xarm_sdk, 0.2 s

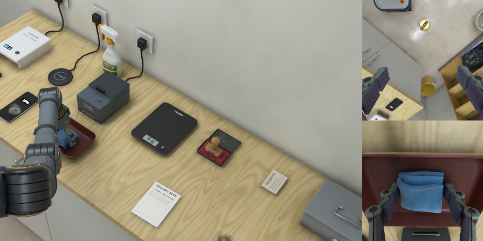R 639 -242 24, 10 -10 -99, 71 70 0, 72. L 402 338 398, 0 0 -100, 0 100 0, 106. Camera -559 -385 1431, 65 -16 -74, -15 -99 7
right.set_servo_cartesian([638.6, -242.5, 23.7, 180.0, 7.7, 134.5])
right.set_gripper_position(573)
left.set_servo_cartesian([402.3, 337.9, 398.1, 180.0, -0.1, -180.0])
left.set_gripper_position(850)

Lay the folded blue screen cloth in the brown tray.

right.set_servo_cartesian([637.5, -241.5, 20.4, 180.0, 7.7, 134.6])
right.set_gripper_position(675)
left.set_servo_cartesian([402.2, 337.6, 398.2, 180.0, 0.0, -180.0])
